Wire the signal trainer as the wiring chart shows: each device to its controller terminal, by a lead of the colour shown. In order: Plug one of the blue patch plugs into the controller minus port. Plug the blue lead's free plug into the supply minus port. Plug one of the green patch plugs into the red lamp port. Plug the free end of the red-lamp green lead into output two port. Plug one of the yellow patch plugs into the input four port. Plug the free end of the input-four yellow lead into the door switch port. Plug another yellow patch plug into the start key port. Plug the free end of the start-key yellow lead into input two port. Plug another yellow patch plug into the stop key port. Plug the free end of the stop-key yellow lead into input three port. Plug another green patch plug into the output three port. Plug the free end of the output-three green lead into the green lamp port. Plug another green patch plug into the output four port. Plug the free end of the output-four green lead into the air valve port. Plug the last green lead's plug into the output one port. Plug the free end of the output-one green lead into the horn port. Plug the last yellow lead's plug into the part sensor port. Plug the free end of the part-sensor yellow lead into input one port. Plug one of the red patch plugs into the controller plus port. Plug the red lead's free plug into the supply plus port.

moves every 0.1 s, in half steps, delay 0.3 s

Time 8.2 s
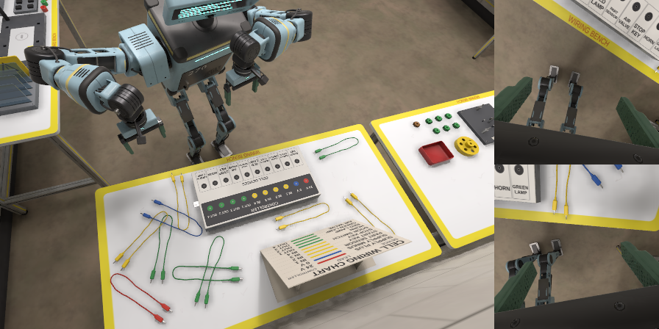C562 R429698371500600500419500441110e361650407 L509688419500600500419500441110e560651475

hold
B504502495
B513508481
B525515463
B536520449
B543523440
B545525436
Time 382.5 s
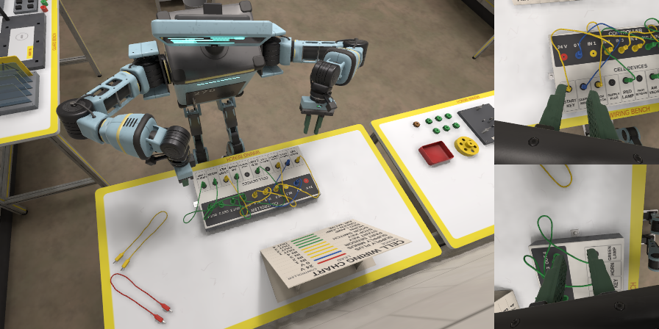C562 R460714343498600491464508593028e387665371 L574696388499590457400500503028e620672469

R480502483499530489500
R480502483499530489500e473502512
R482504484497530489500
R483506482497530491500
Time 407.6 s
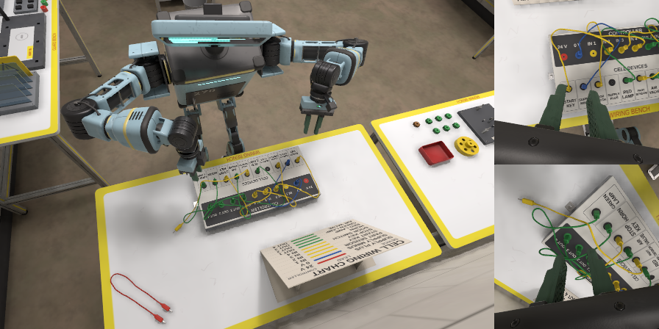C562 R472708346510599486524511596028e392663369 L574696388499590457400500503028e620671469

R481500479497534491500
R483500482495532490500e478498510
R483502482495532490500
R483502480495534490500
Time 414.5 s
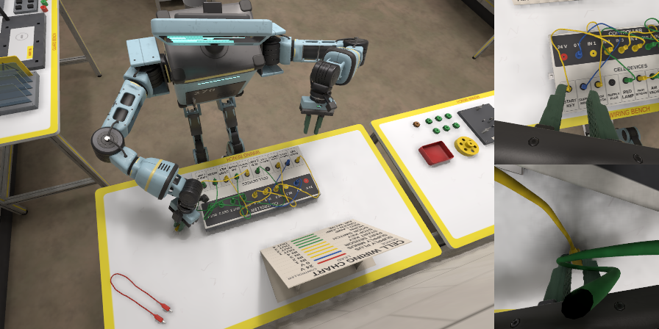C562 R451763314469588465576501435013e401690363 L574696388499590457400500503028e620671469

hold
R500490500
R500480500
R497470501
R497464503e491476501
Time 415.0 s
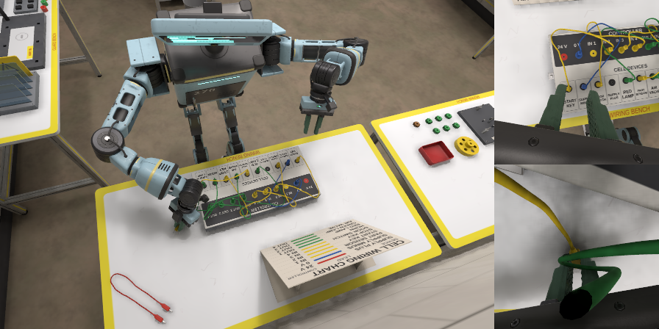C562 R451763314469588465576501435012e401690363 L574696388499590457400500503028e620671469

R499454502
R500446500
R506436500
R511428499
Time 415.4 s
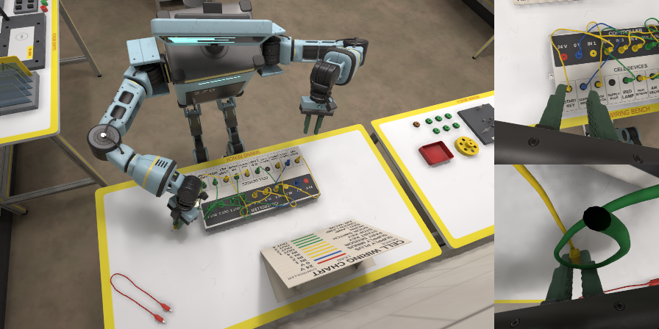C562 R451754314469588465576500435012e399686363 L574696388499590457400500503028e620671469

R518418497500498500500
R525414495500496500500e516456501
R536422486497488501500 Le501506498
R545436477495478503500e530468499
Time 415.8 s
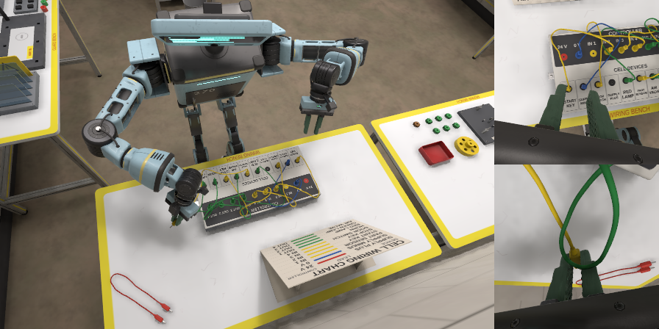C562 R453739314470588465577500436012e400679364 L574696388499590457400500503028e620671469

R548462474497472503500
R552470468496468501500
R550490470496466501500
R550490468496466501500
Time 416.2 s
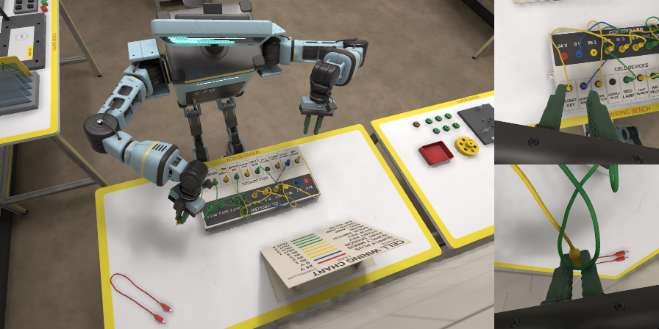C562 R461725311473587459584500445012e404674363 L574696388499590457400500503028e620672469

R552496468496468501500
R554504469496468501500
R558516468496466501500
R558528468497466501500
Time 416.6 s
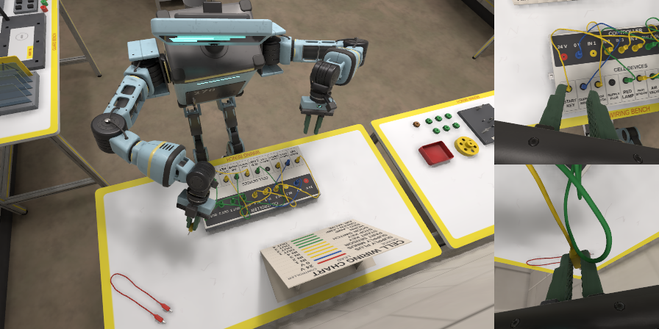C562 R473722303485586451595500470012e412672363 L574696388499590457400500503028e620671469

R563542468498468499500
R565552468499468497500
R567560469500468500500
R562564470500470500500
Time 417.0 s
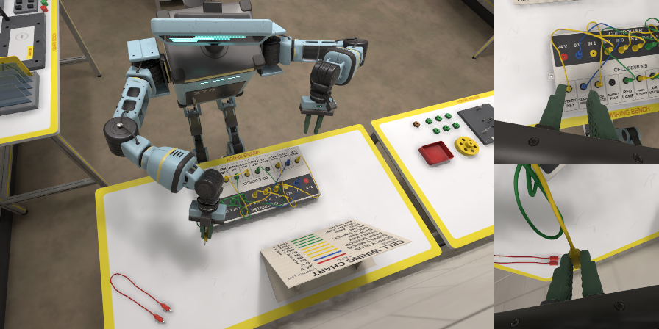C562 R485727297495585448600501492012e418675362 L574696388499590457400500503028e620671469

R551570472503476499500
R535572477504482499500
R521568481506488502500
R513564485506494502500
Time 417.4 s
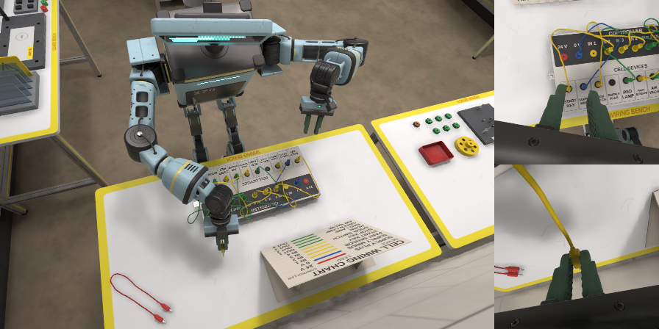C562 R498740290507585448599501515012e430684362 L574696388499590457400500503028e620671469

R508554488504496499500
R505546491504498499500
R502536492
R503528497
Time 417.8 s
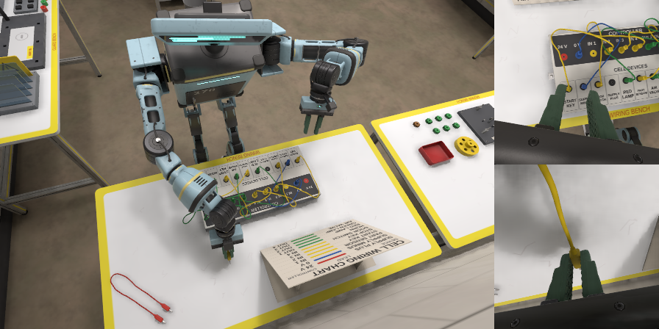C562 R503754286510588453597500523012e441693364 L574696388499590457400500503028e620671469

R501518498
R499510497
R501506498
hold
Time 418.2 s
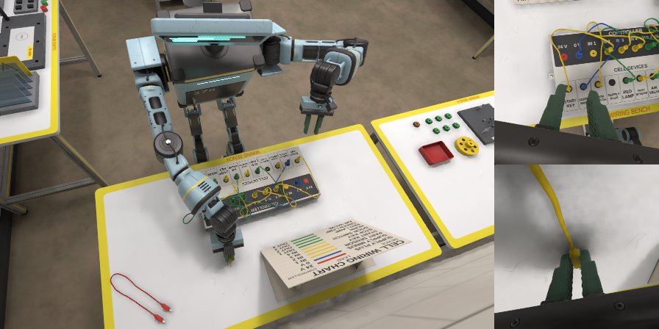C562 R503762285511588455597500523012e447699367 L574696388499590457400500503028e620671469

R500500500
hold
R498500499500500500516
hold
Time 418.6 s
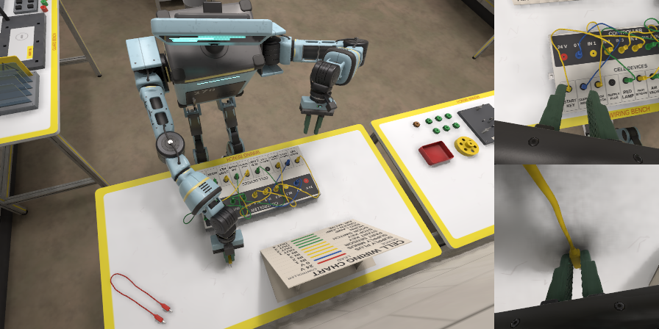C562 R503763284511588454597500523012e449700367 L574696388499590457400500503028e620671469

R500500500
hold
hold
hold
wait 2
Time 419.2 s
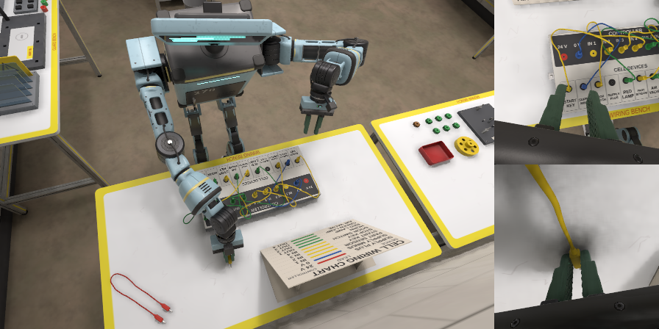C562 R503763284511588454597500523012e449700367 L574696388499590457400500503028e620671469

R500498500
R500496500496500501500
R500492500492500499500
R499492502489500496500
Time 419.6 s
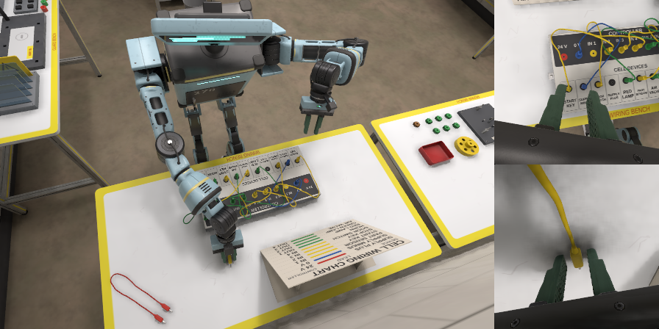C562 R503763284511588454597500523028e449700367 L574696388499590457400500503028e620671469

R499492504485500495500
R499492504483500495500
R499492504480500496500
R498494506478500495500e464486488
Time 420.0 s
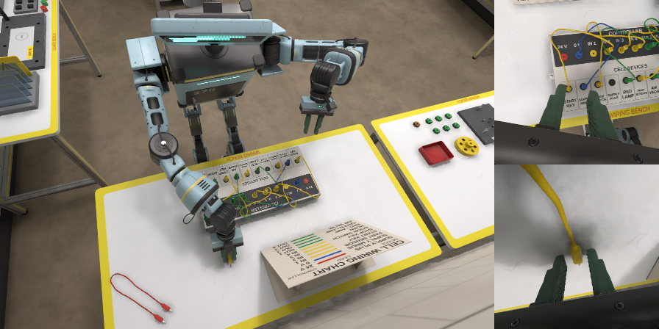C562 R503761285512585448597500523028e443698365 L574696388499590457400500503028e620671469

R500494506478498495500
R499494504480498496500
R499490502485500495500
R499496504490500497500
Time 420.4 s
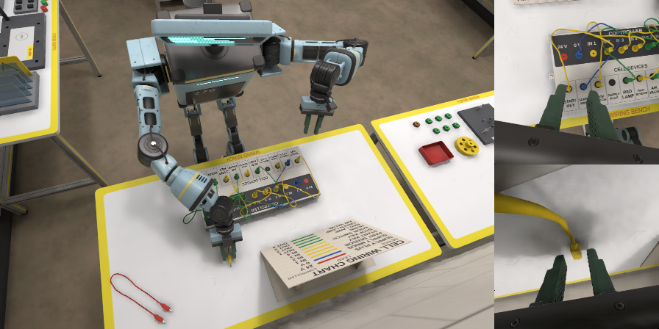C562 R503760286515575436597501523028e435696363 L574697388499590457400500503028e620672469

R499498502492500498500
hold
hold
hold
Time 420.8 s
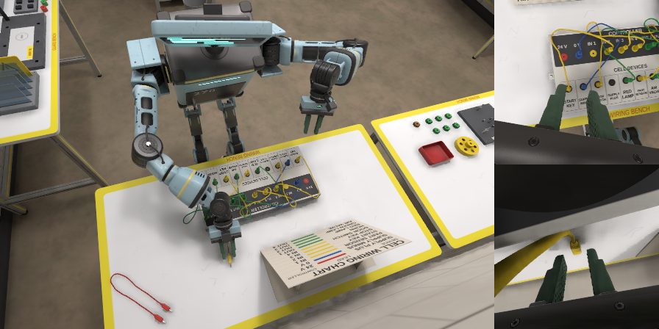C562 R503758286517567428597500523028e430696362 L574696388499590457400500503028e620672469

R501506496500502500500
R502512492498504499500
R505516491498504499500
R503516490498504499500
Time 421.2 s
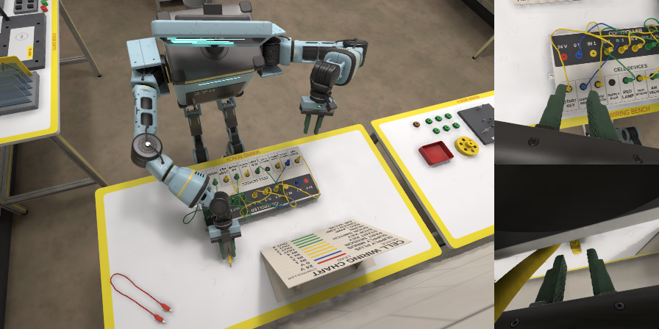C562 R503758286517567428597500523028e430696362 L574696388499590457400500503028e620672469

R502512494498504499500
R501506496
R501502496500502500500
hold
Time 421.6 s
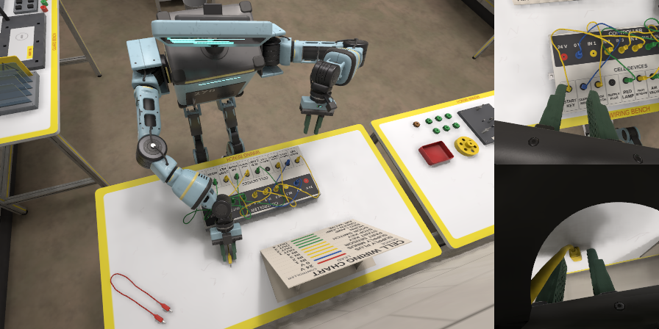C562 R503762284515566426598500520028e433698363 L574696388499590457400500503028e620672469

hold
R499500502500500500472
hold
R500500500
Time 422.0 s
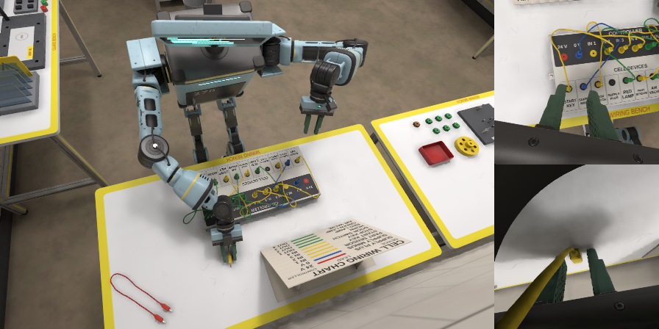C562 R504762284514566426598500519028e434699363 L574696388499590457400500503028e620672469

hold
hold
hold
R500490500
R500480500
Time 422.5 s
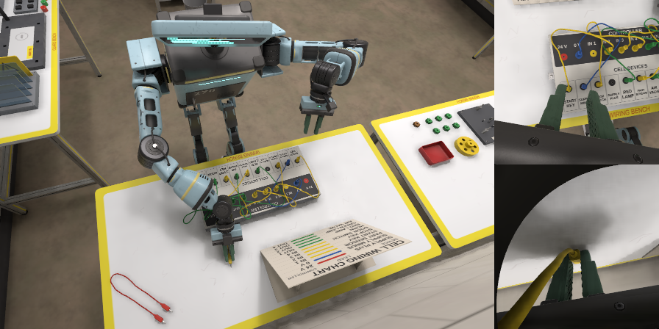C562 R504762284514566426598500519012e434699363 L574696388499590457400500503028e620672469

R500466500
R499458502502498501500
R499448510503496503500
R499440516503492503500e477454495
R498430525505490504500
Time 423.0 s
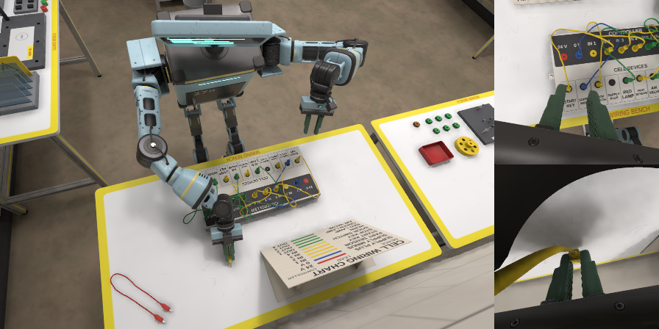C562 R504758284514566426598500519012e433697363 L574696388499590457400500503028e620672469

R497422528507488504500
R500428534510480507500
R504434535512472508500
R504446535514470509500
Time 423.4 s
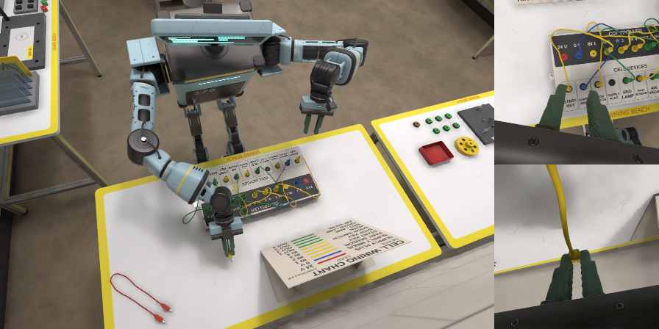C562 R503743288517568429597502525012e426685361 L574696388499590457400500503028e620671469

R505458531513470511500
R505466529513470511500
R505472529513470511500
R505474529514468509500
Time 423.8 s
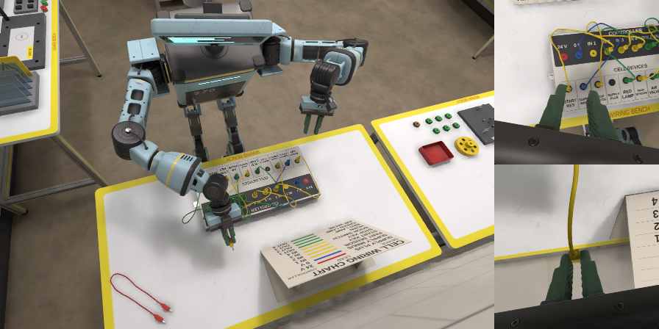C562 R504731295525575438591504542012e421678361 L574696388499590457400500503028e620671469

R503476530514468509500e495482503
R503476530513470511500 Le501502498
R503474528512470510500
R505484529511468512500
